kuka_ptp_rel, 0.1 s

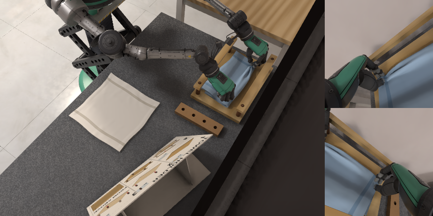R joints 79 10 -62 46 37 -58 36, 745 -90 61, 7 0 -100, 100 0 7, 5, tips 15 37 125, 23 57 126, 6 57 125, -10 40 67, -21 39 60. L joints 74 10 -48 40 26 -48 27, 781 140 51, 20 0 -98, -98 0 -20, 1, tips 16 -30 124, 24 -46 124, 6 -46 125, -10 -43 56, -22 -42 51. Torso joints 230. Base. Camera 924 -774 1077, -30 42 -86, 82 57 0

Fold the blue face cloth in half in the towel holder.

R: PTP_REL {A1 0.61, A2 -1.00, A3 0.26, A4 -2.34, A5 0.39, A6 0.77, A7 -1.10}
R: GRIP(29.3)
R: SET_thumb({thumb_x 0.0, thumb_y -4.0, thumb_z 0.0})
R: SET_index({index_x 0.0, index_y 4.1, index_z 0.0})
R: SET_middle({middle_x 0.0, middle_y 4.1, middle_z 0.0})
L: PTP_REL {A1 -0.01, A2 0.01, A3 -0.01, A4 0.06, A5 -0.03, A6 -0.04, A7 0.04}
L: GRIP(0.0)
